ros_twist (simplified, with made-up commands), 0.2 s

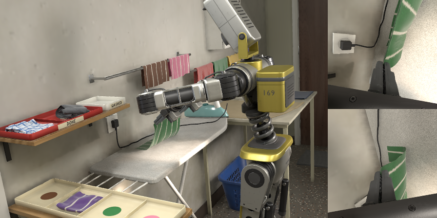R 486 -140 1027, 77 1 -64, -64 -1 -77, 2. L 484 78 1035, 77 0 -64, -64 0 -77, 2. Base. Camera -519 1482 1513, 55 -80 -24, -84 -54 -10

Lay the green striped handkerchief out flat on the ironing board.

right_twist: {linear: {x: -0.081, y: -0.001, z: -0.086}, angular: {x: 0.00, y: 0.06, z: 0.01}}
right_gripper: {position: 0.006}
left_twist: {linear: {x: -0.076, y: 0.006, z: -0.094}, angular: {x: -0.01, y: 0.07, z: 0.03}}
left_gripper: {position: 0.000}
cmd_vel: {linear: {x: 0.000, y: 0.000}, angular: {z: 0.00}}
